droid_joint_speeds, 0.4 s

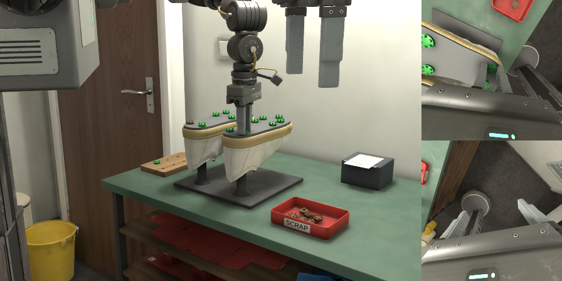R joints -26 141 16 119 -50 29 150, 437 -409 440, 0 0 -100, 0 -100 0, 110. L joints 93 30 -113 107 -69 -3 126, 488 224 212, -1 0 -100, -62 -78 0, 21. Torso joints 909. Camera 245 -949 508, 12 96 -26, 99 -13 -2

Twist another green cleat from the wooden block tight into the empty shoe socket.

[-0.01, 0.00, 0.00, 0.00, 0.00, -0.01, 0.01, 0.00, 0.09, -0.04, -0.18, 0.02, 0.15, 0.01, -1.67, 1.00, 0.005]
